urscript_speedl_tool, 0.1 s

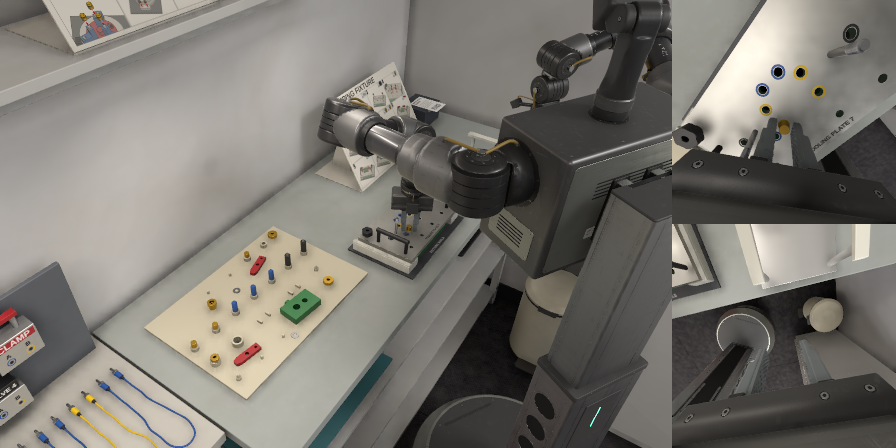R 563 842 1348, 0 100 0, 57 0 82, 44. L 205 981 1194, 0 100 0, 100 0 -8, 21. Base. Camera 1043, 0 63 78, 100 0 0

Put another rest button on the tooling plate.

speedl(in_tool([0.000, 0.000, 0.000, 0.00, 0.00, 0.00]), a=5) # right
rq_move(153) # right
speedl(in_tool([0.000, 0.001, -0.101, 0.00, 0.00, 0.00]), a=5) # left
rq_move(207) # left
set_base([0.000, 0.000, 0.00])
